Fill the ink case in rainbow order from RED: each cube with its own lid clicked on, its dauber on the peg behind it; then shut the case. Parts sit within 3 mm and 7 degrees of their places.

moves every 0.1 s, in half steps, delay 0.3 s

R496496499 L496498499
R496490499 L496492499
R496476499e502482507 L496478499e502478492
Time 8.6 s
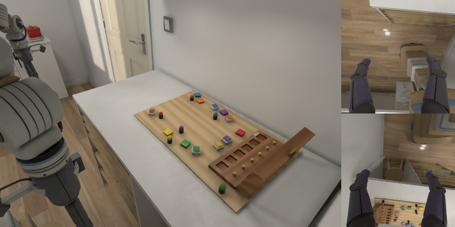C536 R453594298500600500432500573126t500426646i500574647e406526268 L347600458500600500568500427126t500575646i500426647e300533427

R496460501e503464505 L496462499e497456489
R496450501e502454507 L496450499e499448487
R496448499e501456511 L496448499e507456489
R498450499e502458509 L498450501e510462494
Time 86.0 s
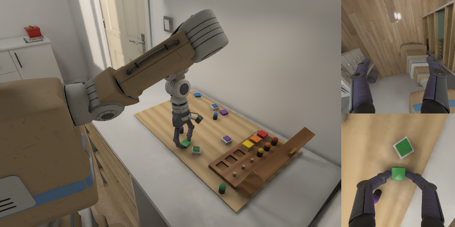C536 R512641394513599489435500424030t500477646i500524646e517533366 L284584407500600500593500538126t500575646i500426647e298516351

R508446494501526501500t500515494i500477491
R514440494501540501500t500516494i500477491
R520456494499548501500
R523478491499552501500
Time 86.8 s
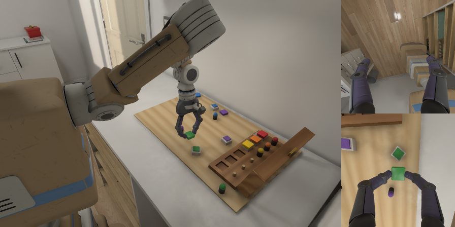C536 R517628393507599485411499454026t500479645i500521646e513526360 L284584407500600500593500538126t500575646i500426647e298516351

R513504490500542500500
R506510489500530500500
R501508490500514500500
hold
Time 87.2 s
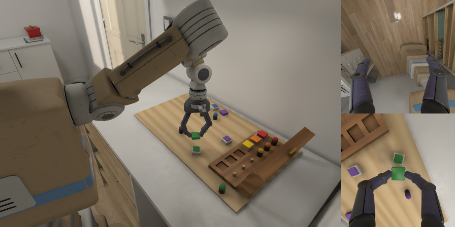C536 R522627391498599483400498497026t500479645i500521646e514527358 L284584407500600500593500538126t500575646i500426647e298516351

hold
R499496499
R499498496t500519492i500473489
R497502483t500529486i500460479
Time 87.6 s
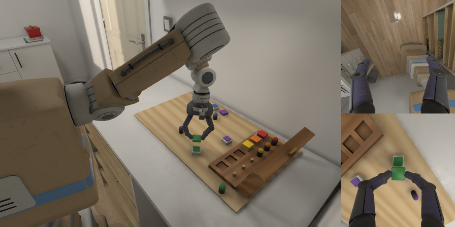C536 R523629390496598483401498511026t500479645i500521646e515529357 L284584407500600500593500538126t500575646i500426647e298516351

R496506470t500530485i500458477
R495508468i500458476
R496510473
R497510483499500499500
R499510493
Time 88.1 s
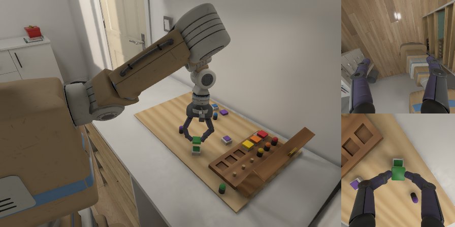C536 R523630387496599483401498510025t500479645i500521645e514529355 L284584407500600500593500537126t500575646i500426647e298516351

R500512497
R499512499
R499510499
R500510497
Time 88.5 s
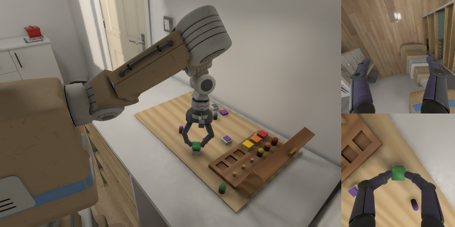C536 R522633383496598483401498510025t500479645i500521645e515530353 L284584407500600500593500538126t500575646i500426647e298516351

R500510497
R499508499
R499512499
R499516499
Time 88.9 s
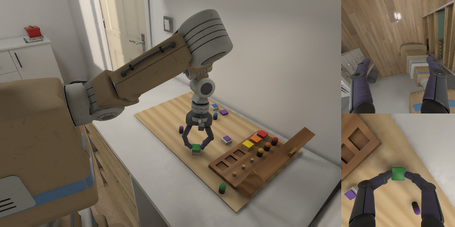C536 R522636384496598483401498511025t500480645i500521645e516531354 L284584407500600500593500538126t500575646i500426647e298516351

R500518497
R499522499
hold
hold
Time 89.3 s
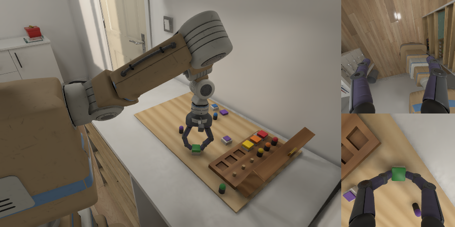C536 R522637384497598483401499511025t500480644i500521645e517532355 L284584407500600500593500538126t500575646i500426647e298516351

hold
R500498497t500528487i500459478
R500484497t500526488i500460479
R500468497500504500500i500461480
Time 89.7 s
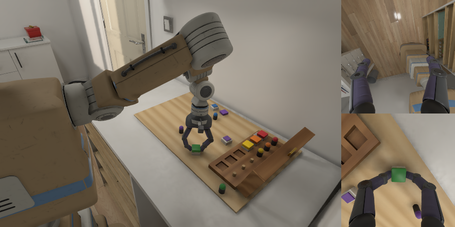C536 R522639384497598483401499511025t500480644i500521645e517533356 L284584407500600500593500538126t500575646i500426647e298516351

R504454496501510499500t500525488i500462480
R521448493503518497500t500525489i500463481
R544450490504528496500
R571464485504542493500t500524489i500464482
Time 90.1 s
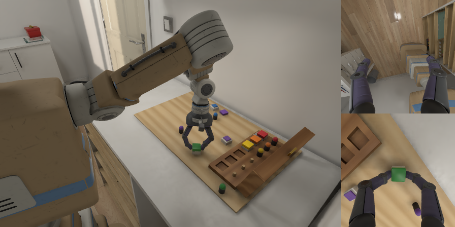C536 R522637384496598483401498511025t500480645i500521645e516531354 L284584407500600500593500537126t500575646i500426647e298516351

R593480482503554491500
R607490482504560490500
R610494479503560489500
R595496481500552489500
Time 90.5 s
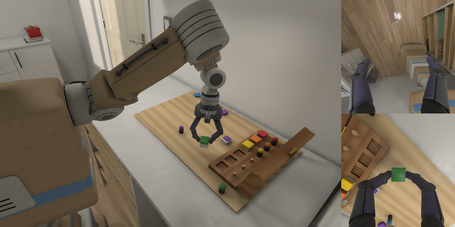C536 R532626382496599486405501532025t500480645i500521646e513527350 L284584407500600500593500538126t500575646i500426647e298516351

R576500485499544490500
R549512490500532492500
R525520494500522494500
R508512497501512496500
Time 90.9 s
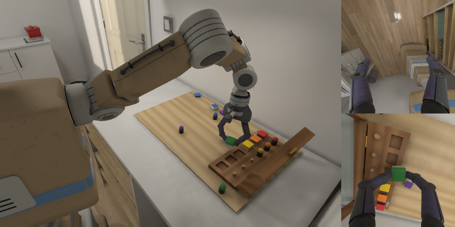C536 R554625379497599489428505569025t500480645i500521646e516532354 L284584407500600500593500538126t500575646i500426647e298516351

R501502499500504497500
hold
hold
R499510496501502499500
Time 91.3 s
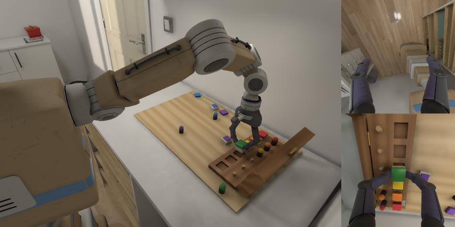C536 R562629378499599489442508581025t500480645i500521646e519536357 L284584407500600500593500538126t500575646i500426647e298517351

R497522494501504499500
R497522494
R497516497
R493508499
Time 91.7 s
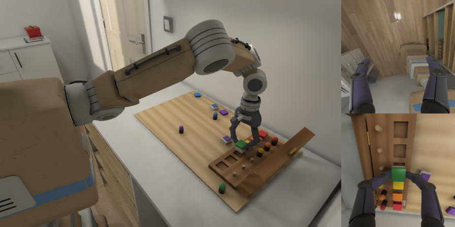C536 R562630377500599489443509581025t500480645i500521646e519537356 L284584407500600500593500538126t500575646i500426647e298516351

R489502497501500501500
R494502497501500510500
R501506499502500518500
R507510499503500520500
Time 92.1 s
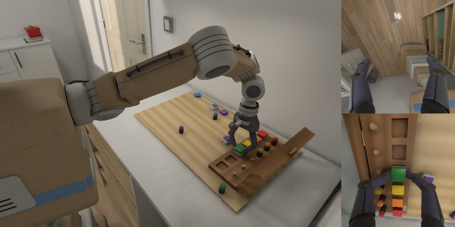C536 R561634377499599489444508582025t500480645i500521646e520539356 L284584407500600500593500538126t500575646i500426647e298517351

R506508497503500517500t500518493i500473488
R503502497503500511500t500506498i500490497
Rt500499500i500501500
Rt500497500i500503500
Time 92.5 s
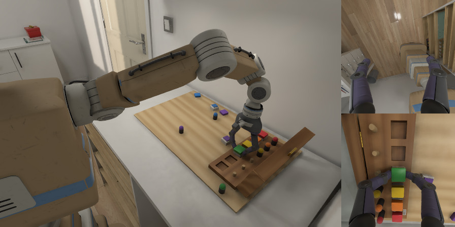C536 R561635377489599491443502582025t500480645i500521646e522542360 L284584407500600500593500538126t500575646i500426647e298517351

Rt500497500i500503500
hold
R500496497
R499482496t500498500i500501500
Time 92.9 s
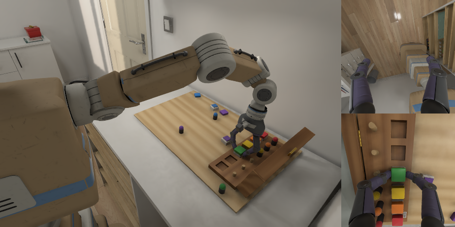C536 R562636377484598492443498582029t500477645i500523646e523544363 L284584407500600500593500538126t500575646i500426647e298516351

R496468496500498500500i500502501
R491460492497488503500t500498501
R486462480494478506500t500503501i500497501
R474472463492470509500t500505499i500491498
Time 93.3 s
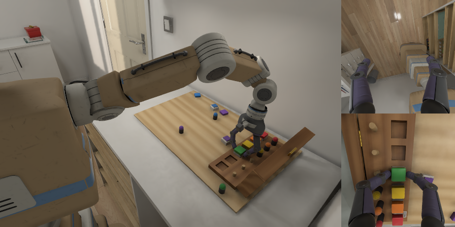C536 R562635377485598492443498582034t500475645i500525646e522544363 L284584407500600500593500538126t500575646i500426647e298516351

R460482447489460511500t500503500i500496500
R446488430486450511500t500508498i500487496
R437494418482442510500t500500501i500502501
R434496416479440510500e476462479
